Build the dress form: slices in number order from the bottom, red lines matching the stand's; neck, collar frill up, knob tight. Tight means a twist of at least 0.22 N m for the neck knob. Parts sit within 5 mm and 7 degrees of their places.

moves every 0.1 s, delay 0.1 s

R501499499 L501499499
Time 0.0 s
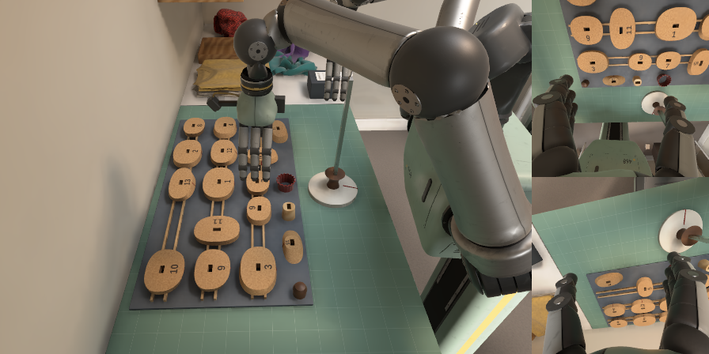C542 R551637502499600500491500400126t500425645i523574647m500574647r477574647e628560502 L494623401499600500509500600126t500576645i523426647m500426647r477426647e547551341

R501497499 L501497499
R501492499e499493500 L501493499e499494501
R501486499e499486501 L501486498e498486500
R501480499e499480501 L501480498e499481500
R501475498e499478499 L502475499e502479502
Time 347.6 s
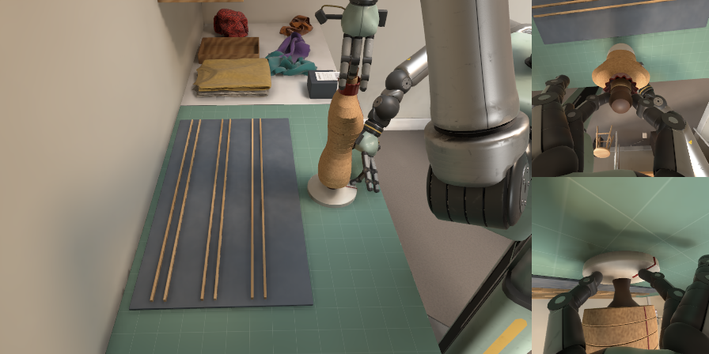C542 R560690457452578461564500423052t500465645i523603629m500534646r477601631e652596516 L549599448500600500515500599027t500524645i523422645m500479646r477421645e546510366

Lt500501499m500499499
Lt500506500i500492496m500494500r500492496
Lt500510500i500486493m500490500r500486492
Rt500499500m500499501 Lt500509500i500486492r500485491
Lt500505500i500487491m500495500r500487491
Lt500501500i500488491r500489492
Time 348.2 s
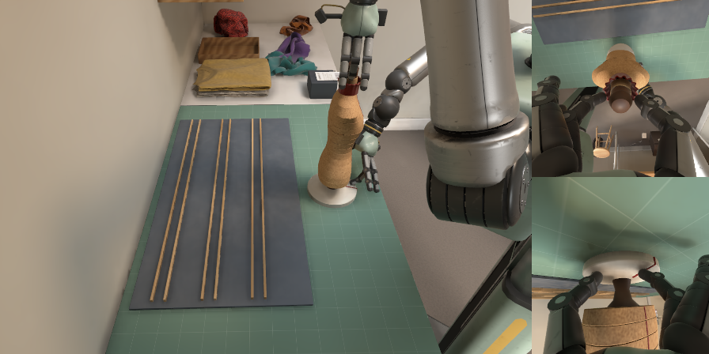C542 R560690457452578461564500423052t500465645i523603629m500534646r477601631e652596516 L549598448500600500515500599043t500532644i523410639m500470646r477409639e546510366

L500499499t500500501r500492494
L500495499r500495496e498502502
L500491499500497500500i500498498e496503502
L500493499500485500500r500499499e491505504
L500497498500471500500i500499499
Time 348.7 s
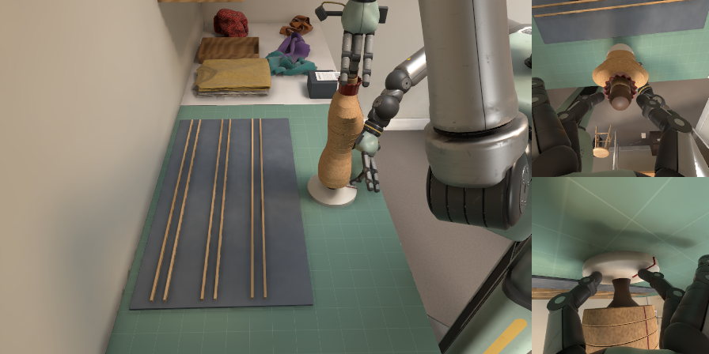C542 R560690457452578460564500423052t500464645i523603629m500534647r477601631e652596516 L549596448500600500513500599047t500533645i523399630m500469646r477398630e546511366

L500500498500465500500
Rt500501500m500501500 L500500499500467500500
L500499499500479500500
L500499499500493500500r500498498
hold
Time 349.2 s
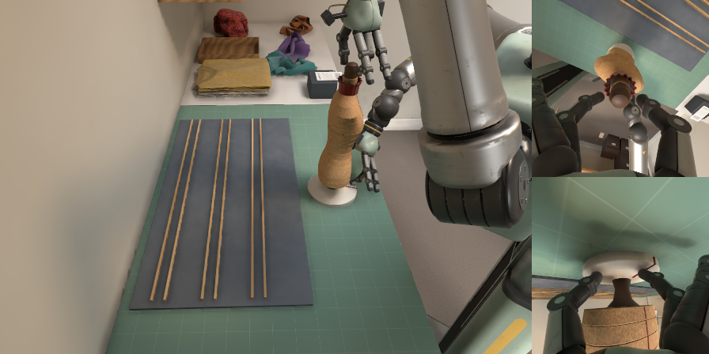C542 R560690457452578460564500423052t500465645i523603629m500534647r477601631e652596516 L549596448500600500461500592047t500533645i523398629m500469646r477399631e540513368

hold
L500500498t500498500m500501501
Rt500499500 L499499498t500494500m500504501r500498498
L499499498t500491500m500508500
Lt500489500m500511500
Rm500500501 Lt500488500m500512500r500498498
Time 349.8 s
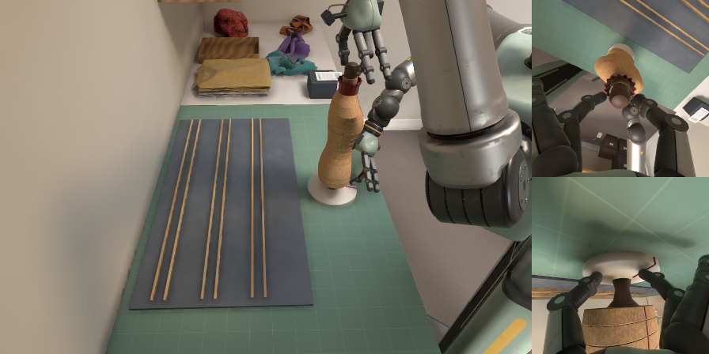C542 R560690457452578460564500423052t500464645i523603629m500534646r477601631e652596516 L548596448500600500460500592036t500527645i523398629m500474647r477399631e540513368

Rt500500501 Lt500489500m500512500
Lt500491496i500502502m500515494r500499499
Lt500481491i500506505m500531485r500502502
Lt500473486i500506505m500541475r500505504
Li500506505m500539478r500507505
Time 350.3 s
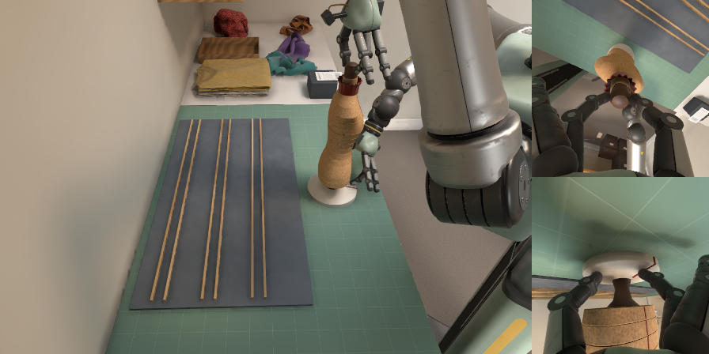C542 R560690457452578460564500423052t500464645i523603629m500534647r477601631e652596516 L548596448500600500460500592026t500522645i523399631m500478647r477401632e540513368

Lt500472486i500506505m500541477r500507505
Li500507505r500507505
L500502499t500472487i500507505r500507504
L500504499i500506504r500507504
L500506498i500506504
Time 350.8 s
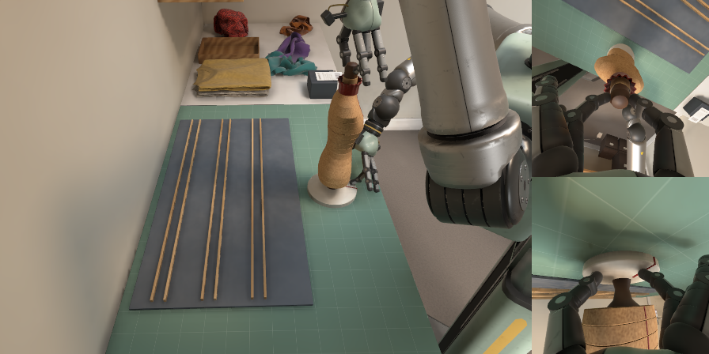C542 R560690457452578461564500423052t500464645i523603629m500534647r477601631e652596516 L548596448500600500460500592024t500521644i523409639m500479646r477411640e540513368

L500509499r500506503
L500511499
L500513498499503500500
L500513498499517500500r500504502
Rt500500499m500501500 L500513498499531500500
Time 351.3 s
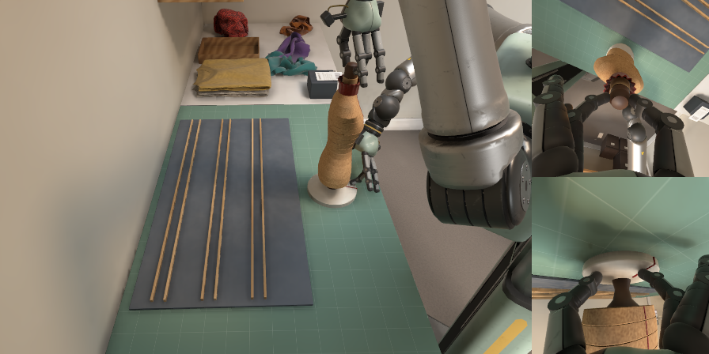C542 R560690457452578461564500423052t500464645i523603629m500534647r477601631e652596516 L548596448500600501465499594025t500521644i523415642m500478646r477419644e539514368

L501513498499538500500
L500513498499539500500
L500513497499539500500e510497500
R501504499 L500513497499537500500e505499502
L500512497499537500500e500501504
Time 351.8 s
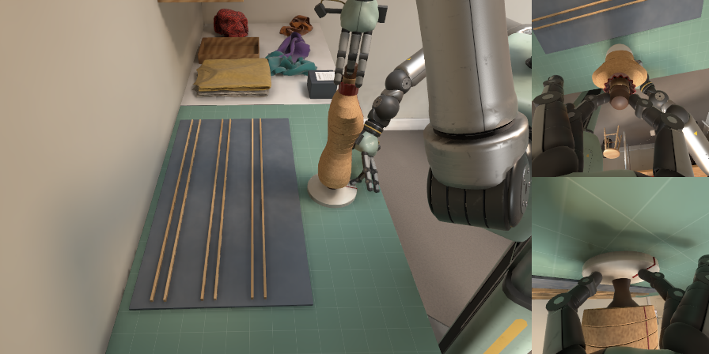C542 R560691457452578460564500423052t500464644i523603629m500534646r477601631e652596516 L548596448500600502532499595025t500521644i523415642m500478646r477422645e545511366

L500512496498535500500e496503505
Rt500500501 L500513496498533500500e496503505
L500513496499532500500e498502504
Rt500501501 L500512496499530500500e497503504
L499512496499527500500e497503505
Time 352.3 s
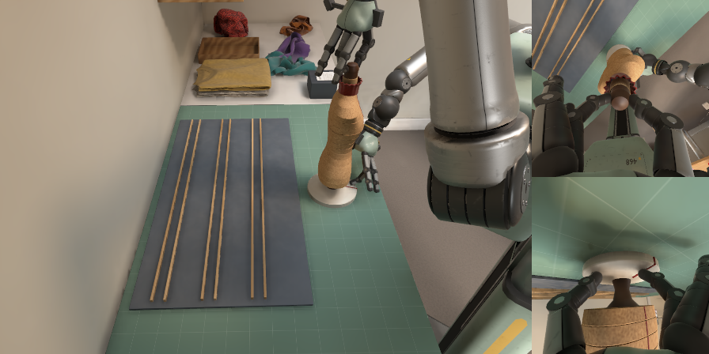C542 R560690457452578460564500423052t500464645i523603629m500534646r477601631e652596516 L549596449500600502581499559021t500520644i523415642m500481645r477422645e545511366

L499512496498525500500e500502504
L500511496499522500500m500537480e499502504
L500511496499514500500e496503504
Le495503504
hold
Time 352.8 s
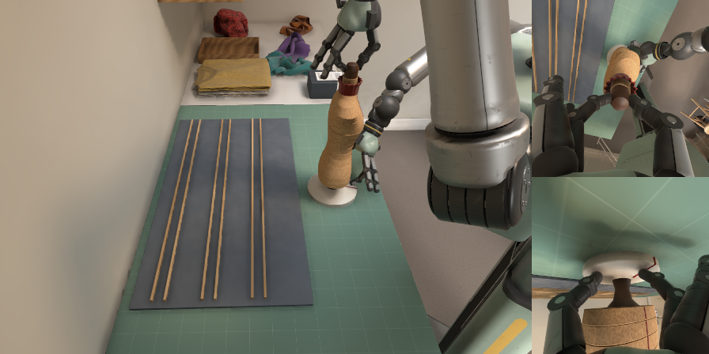C542 R560690457452578461564501423052t500465645i523603629m500534646r477601631e652596516 L549597449499600502596500527019t500519643i523415642m500482644r477422645e546511366

hold
Rm500500501 L499511495499510500500
L499512495498518500500e495503505
L499512495498518500500
L499512495499515499500
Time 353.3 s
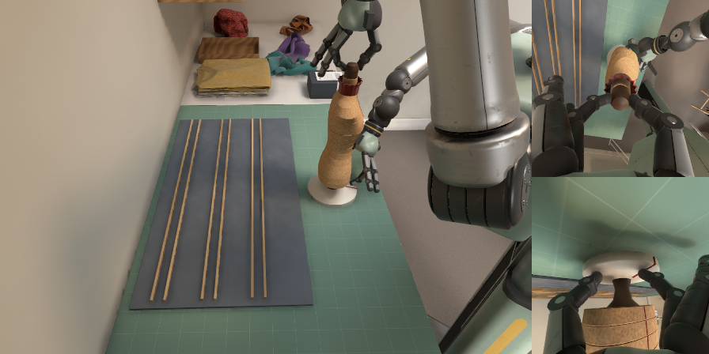C542 R560690457452578461564500423052t500464645i523603629m500534647r477601631e652596516 L549596449499600501599500511020t500519643i523415642m500482644r477422645e546511366

Rt500499500 L499512495499509500500
hold
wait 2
Lt500481492m500529487
Rt500501500 Lt500493498m500511497
Rt500501500m500501500 Lt500499500m500501500
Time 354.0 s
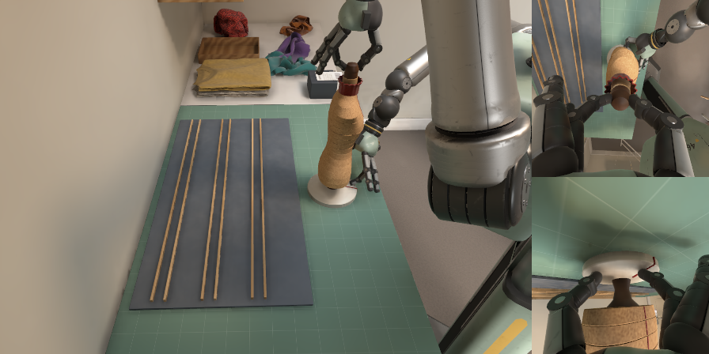C542 R560690457452578460564500423052t500464645i523603629m500534647r477601631e652596516 L549596449499600502600500501020t500520643i523415642m500482644r477422645e546510365

Lt500499500m500501500
Lt500499500m500501500
Lt500499500m500503500
Lt500500499m500500499
L499500498t500505499i500494496m500495500r500492496
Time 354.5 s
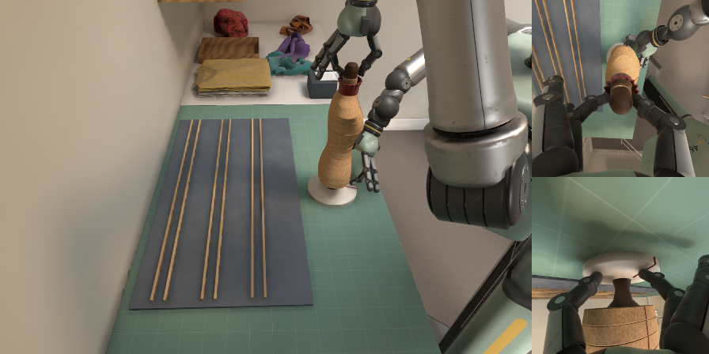C542 R560690457452578460564500423052t500465645i523603629m500534646r477601631e652596516 L549599448500600500600500501028t500524644i523415642m500478645r477422645e545511366

Rt500499500 Lt500508500i500491494m500491501r500486492
Lt500509501i500487491m500491502r500485491
Lt500506501i500488491m500495501r500487491
Lt500502501r500488491
Li500495495
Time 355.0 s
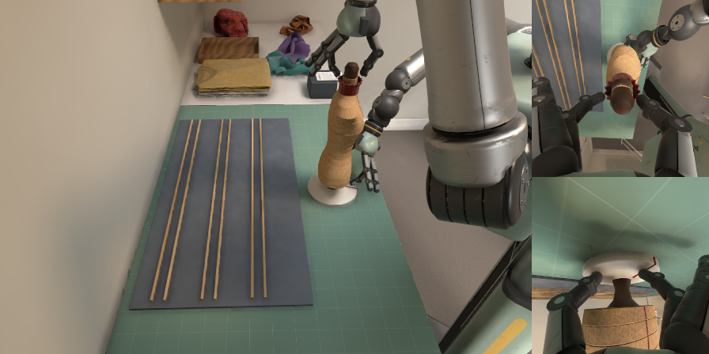C542 R560690457452578460564500423052t500464645i523603629m500534646r477601631e652596516 L548599448500600500600500501046t500533645i523401633m500470646r477405635e545511366

Rt500500501m500500501 L500494499r500494495
L500489499500497500500i500498498
L500491499500482500500i500498498
L500496498500466500500
L500500498500459500500
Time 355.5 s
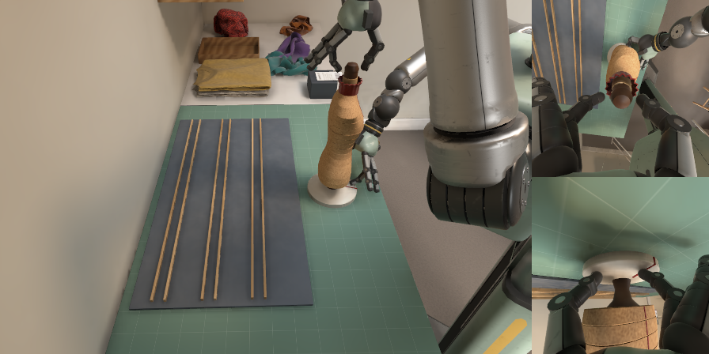C542 R560690457452578461564500423052t500464645i523603629m500534647r477601631e652596516 L548596448500600500598500519046t500533645i523401633m500469646r477398629e546511366

L500500499500458500500
L500500499500458500500i500497498
L500500499500460500500
L500500499500475500500i500496496
Rt500499500 Li500497497
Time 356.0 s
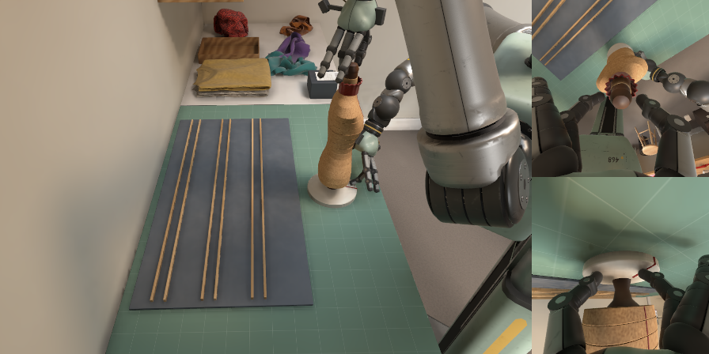C542 R560690457452578460564500423052t500465645i523603629m500534647r477601631e652596516 L548596448500600500558500581045t500533645i523400632m500469646r477397629e539514368

hold
hold
L500498498t500496500m500503500
L499497498t500493500m500506500
L499498498t500490500m500509500
Lt500489500m500511500
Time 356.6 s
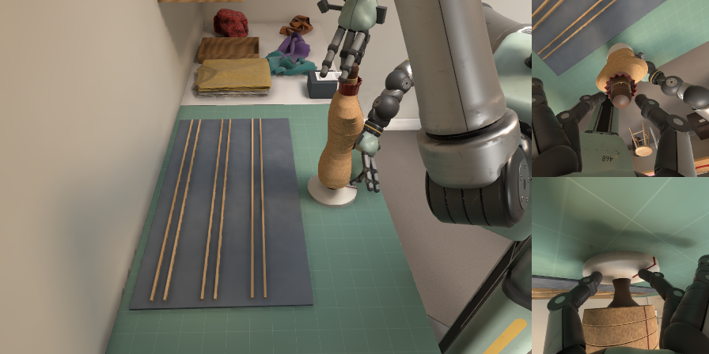C542 R560690457452578460564500423052t500464645i523603629m500534647r477601631e652596516 L548596448500600500556500583041t500530645i523398629m500472646r477397629e539514368

Lt500488500m500511500
Lt500497499m500502499
Lt500495498i500502502m500505498r500503502
Rm500501500 Li500504503m500506497r500504504
Lt500491498i500505504m500509498r500504504
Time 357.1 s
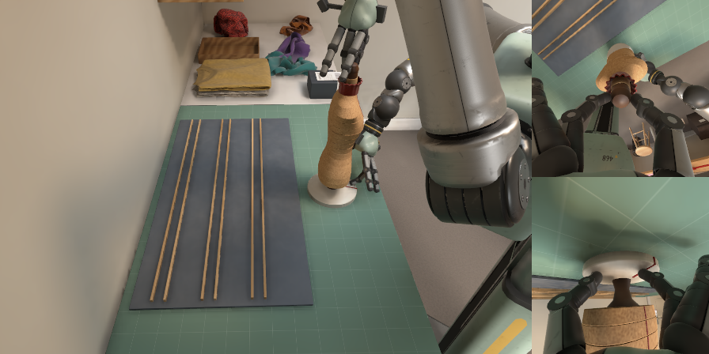C542 R560690457452578460564500423052t500464645i523603629m500534647r477601631e652596516 L548595448500600500556500583028t500524646i523398629m500479647r477398629e539514368

Li500504503r500504503
Rt500499500 L500502498i500502502r500501501
Rm500499500 L500504498
Rm500499500 L499507498i500501501r500501501
Rm500500501 L499509498r500500499
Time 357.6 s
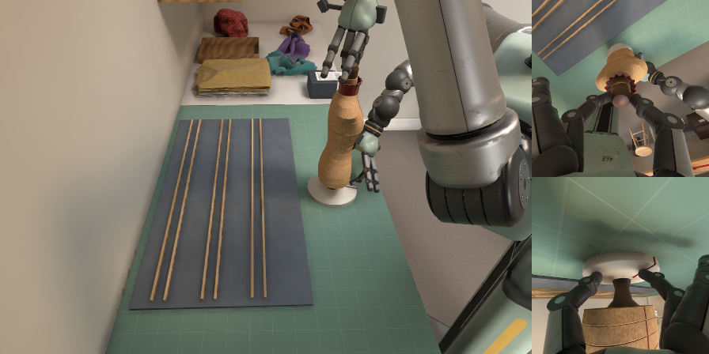C542 R560690457452578461564500423052t500464645i523603629m500534646r477601631e652596516 L548596448500600500556500583026t500523646i523403634m500480646r477401633e539514368

Rm500500501 L499511498
L499513497r500501500
Rm500501500
L499512497
Lt500490497i500501501m500511497r500501501
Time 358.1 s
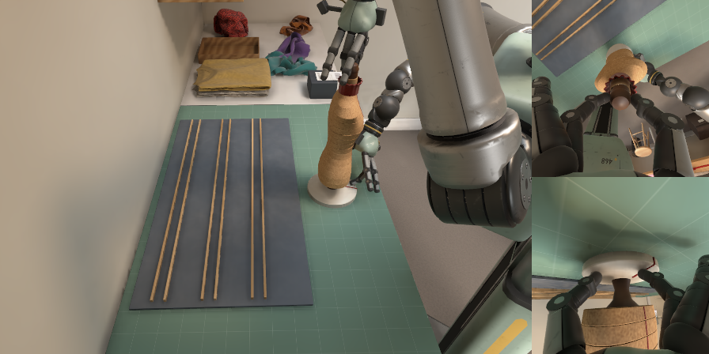C542 R560690457452578460564500423052t500464645i523603629m500533647r477601631e652596516 L548597448500600501556499583028t500524645i523404634m500478646r477403633e537515369

Rt500500501 Lt500490497i500502501m500511497r500502502
L501500497500502500500t500489496i500502502m500512496
L501500498500511500500t500488496i500502501m500513496r500503502
L500501498500521500500i500502501m500514495r500503502
Rm500499501 L501500497500524500500t500487496i500501500m500516495
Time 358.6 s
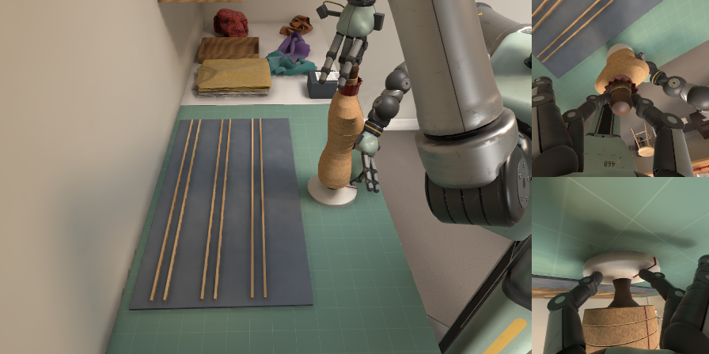C542 R560690457452578461564501423052t500465645i523603629m500535646r477601631e652596516 L548599448500600500558500581025t500523645i523405635m500480646r477405635e537515369

Rt500499500 L501500496500520500500t500486495i500502501m500516494r500502502
L501500495500512500500
Rt500498500 Lt500485495i500503502m500517494r500503502
Rm500498500 Lt500484495m500519493
hold
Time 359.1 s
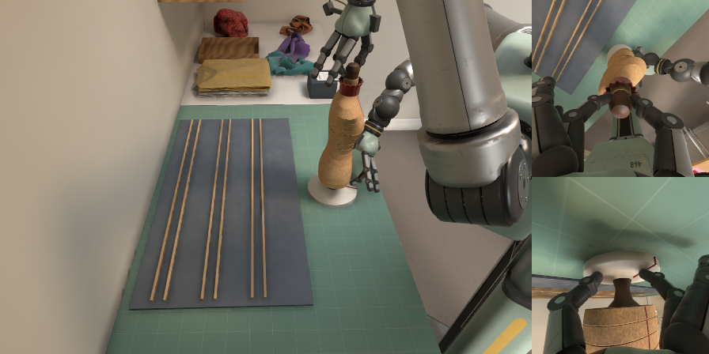C542 R560690457452578460564500423052t500465645i523603629m500535647r477601631e652596516 L548599448500600501580500560022t500522645i523409638m500482646r477410639e539514368

Lt500487496m500515495
Rt500498501m500498500 L501499496t500496499m500505499
Lt500501500i500499500m500499500r500499500
hold
R501504500m500498500 L502498496t500500499m500499500
R504498502 L501494497t500499499
R508492505 L500488498t500501499m500497499
R516482512 L500479497t500504499i500497497m500492499r500497497
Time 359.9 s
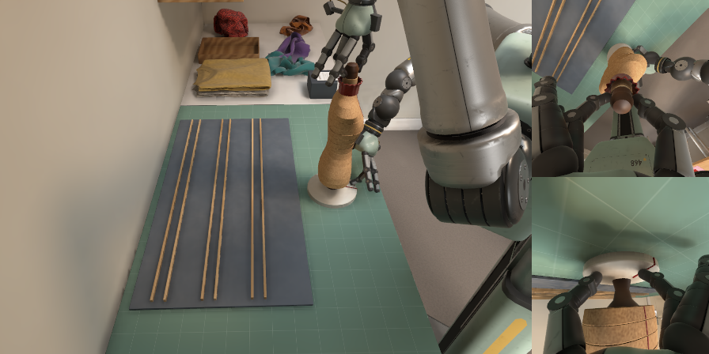C542 R560690457452578460564500423052t500464645i523603629m500534647r477601631e653595516 L548599448500600500580500559028t500526646i523408638m500480646r477409639e540513368

R525476520t500501500m500501500 L500472494t500507499i500493494m500487500r500493495
R530475523 L498476484t500510500i500491493m500487501r500491493
R530478524 L494483473t500511500i500492494m500488501r500492494
R522484518 L489488463i500495496r500496496
R513491510 L486491458r500496496e480500468
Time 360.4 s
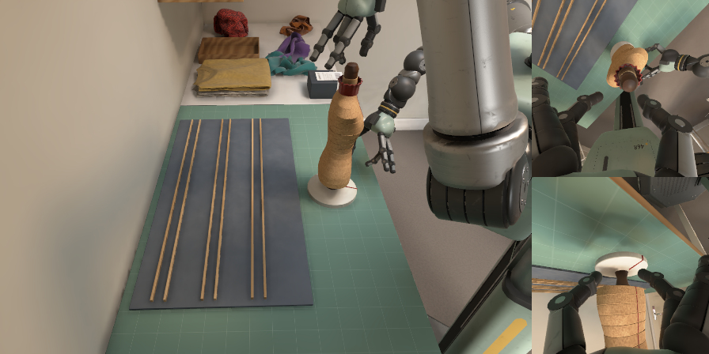C542 R574679468452579461564500423052t500464645i523603629m500534647r477601630e675591510 L547587442500600500581500559053t500536645i523400631m500465647r477401633e543509359

R505496504 L487493459e477504471
R501499501 L489494465i500499499r500498498e486503474
L494496476
L498497484
L500498492
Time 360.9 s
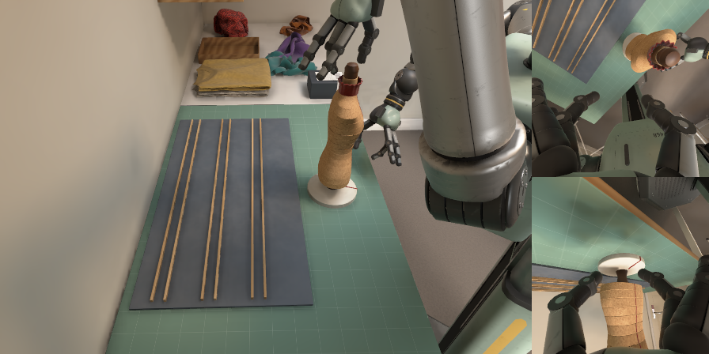C542 R577677471453579460564500423052t500464645i523603629m500534647r477601630e681591508 L540583423500600501581499559061t500540645i523398629m500461647r477402633e535510343

Lr500497498
hold
Lr500496496
Lr500496497
hold
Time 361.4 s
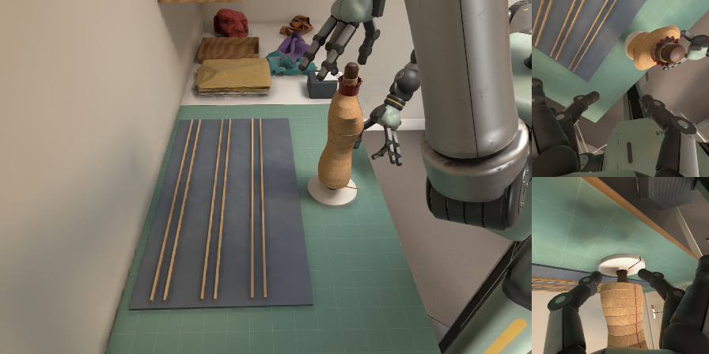C542 R577677471453579461564500423052t500464645i523603629m500534647r477601630e681591508 L540583422500600500581500559061t500540645i523398629m500461647r477400632e535510342

hold
hold
hold
L500500498
hold
